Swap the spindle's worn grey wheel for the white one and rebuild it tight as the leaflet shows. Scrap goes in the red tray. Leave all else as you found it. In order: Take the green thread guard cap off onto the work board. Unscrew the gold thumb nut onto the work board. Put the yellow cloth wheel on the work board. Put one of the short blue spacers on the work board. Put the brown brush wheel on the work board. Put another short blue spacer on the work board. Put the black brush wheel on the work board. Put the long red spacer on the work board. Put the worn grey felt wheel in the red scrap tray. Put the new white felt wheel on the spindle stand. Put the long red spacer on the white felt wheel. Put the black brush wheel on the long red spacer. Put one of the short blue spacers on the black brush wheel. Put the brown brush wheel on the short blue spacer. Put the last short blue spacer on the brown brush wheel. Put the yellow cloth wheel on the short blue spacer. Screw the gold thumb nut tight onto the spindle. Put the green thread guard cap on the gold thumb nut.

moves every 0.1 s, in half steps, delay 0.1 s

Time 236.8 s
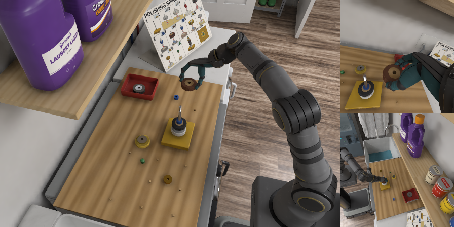C550 R520672422471590467423499564050t513510605i520572606m505572605e575623349

R461514414501482498500
R470528438
R483530461
R491522479498498499500
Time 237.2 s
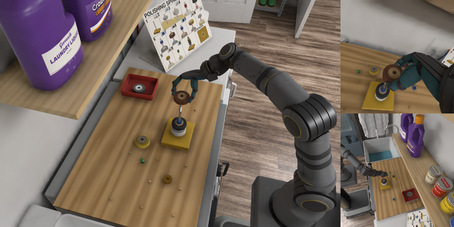C550 R514674408475590465418499557050t513510605i520572606m505572605e579619341

hold
hold
hold
hold
hold
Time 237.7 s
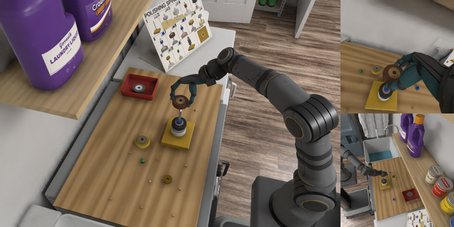C550 R514676406475590465418499557050t513510605i520572606m505572605e579619341

hold
R500508500
R502514501501500503500
R502514501
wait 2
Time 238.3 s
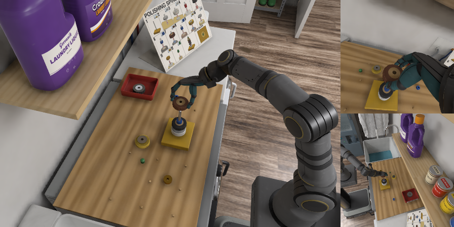C550 R514678406474590465418499557050t513510605i520572606m505572605e579619341

hold
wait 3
R502504501
R502508501
R502512501
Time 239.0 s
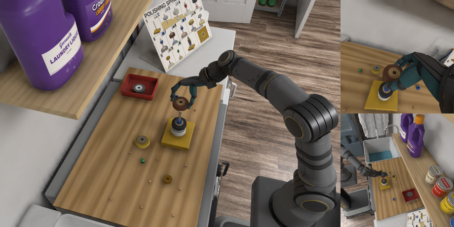C550 R514679406474590465418498557050t513510605i520572606m505572605e579619341

R502514501
hold
hold
hold
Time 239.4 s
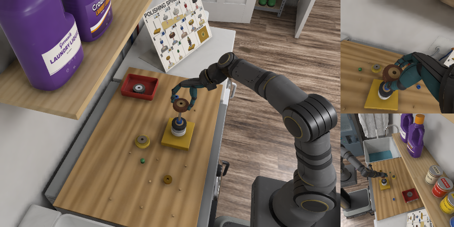C550 R514681407474590465418498557050t513510605i520572606m505572605e579619341

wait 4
R499514502
R499530502
R499550502
R497562501
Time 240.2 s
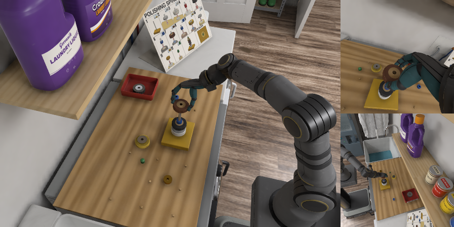C550 R514682407474590465418498557050t513510605i520572606m505572605e578619342

R497574501
R499578502t502517497m500491498
R499570502
R500552500
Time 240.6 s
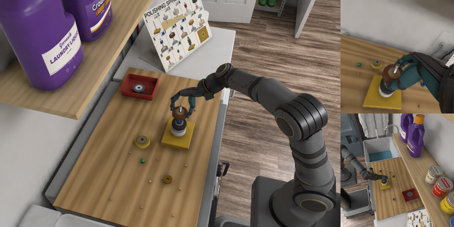C550 R514693407474590465418498557050t513509605i520572606m505572605e575622344

R500532500
hold
hold
hold
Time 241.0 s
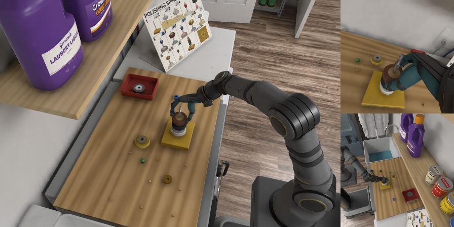C550 R514700407474590465418498557050t514509604i520572606m505572605e573623345

hold
R500502500500502500500t500509500i500496500m500496500
R500500500500504500500t499500500i499500500m500500501
R500498500t500499500i500501500m500501500
R500492500500504500500t500499500i500502500m500502500
R500474500t500498500i500502500m500502499
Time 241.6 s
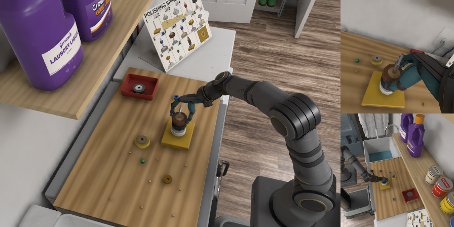C550 R514700407473590465419498558053t514508604i520573606m505573606e573623345

R500452500t500498500i500503500m500503500
R502422501t500490500i500508500m500508500e522482478
R502402501t499491500i500507500m500506500
R504400502t499494500i500503500
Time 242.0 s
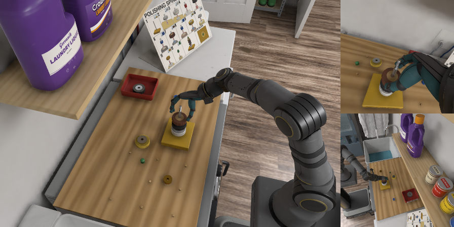C550 R514694407473590466419498559060t514504604i520577606m505577605e576621343

R503414506499502497500
R502440526502506496500
R499464547506510494500
R497482583510516490500
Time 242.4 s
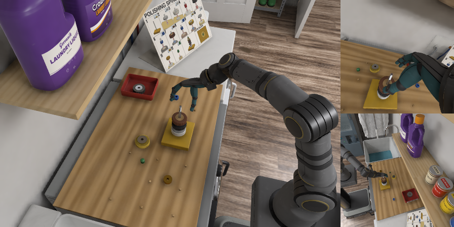C550 R515680408473590466420498560069t513498604i520580606m505581605e579619341

R495494616513522484500
R497506642518528480500
R498522657522534478500
R497544658525538475500
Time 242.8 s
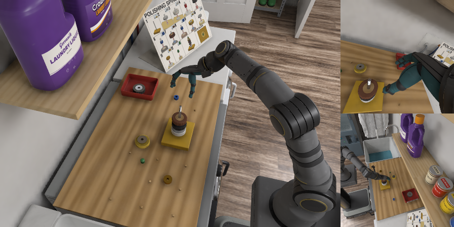C550 R515677424477594474426500568069t513498604i520580606m505581605e572624347

R495566650525538475500
R495592630520528481500e453598572
R497616605
R501634576
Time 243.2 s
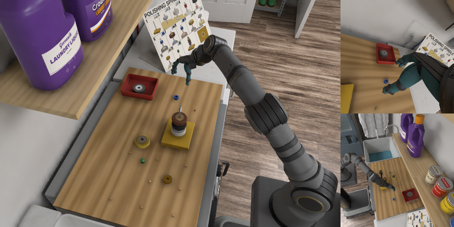C550 R515686447486598489441500580069t513498604i520580606m505581605e563638359

R501640551
R501622528
R499596513
R500560504
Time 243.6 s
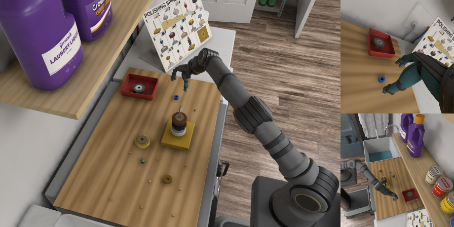C550 R515706458488599492443500582069t513498604i520580606m505581605e560650368

R499532502
hold
hold
hold
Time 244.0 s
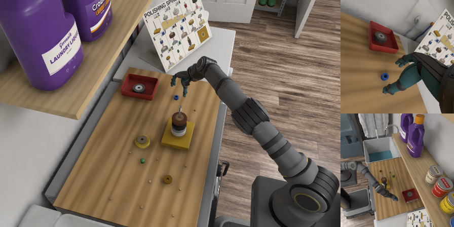C550 R514714458488599492443499582069t513498604i520580606m505581605e560653369

hold
R496510500t500506500i500497499m500494500
R492522498t500511500i500491499m500489500
R488538498t500512500i500490499m500488500
R488548498t500507500i500493500
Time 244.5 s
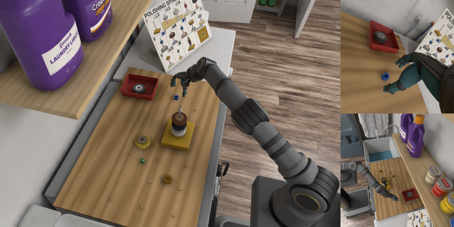C550 R514716458488599493443499582060t513503605i520576605m505576605e560653369

R489550496t500505500i500497500m500498500
R493544496t500501500i500497500m500498500
R496530498i500499500m500499500
R498516499t500506499i500496500m500496499
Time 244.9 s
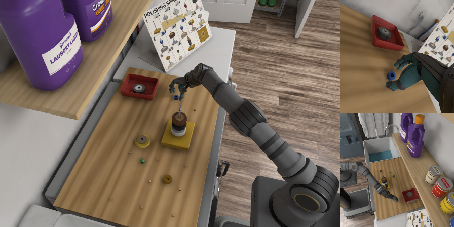C550 R512723458488599492443499582045t513511605i520569605m505568605e559657370

Rt499501500i500498500m500498500
Rt500503500i500498500m500498500
Rt500508499i500495500m500495500
Rt501515498i499492500m500492499
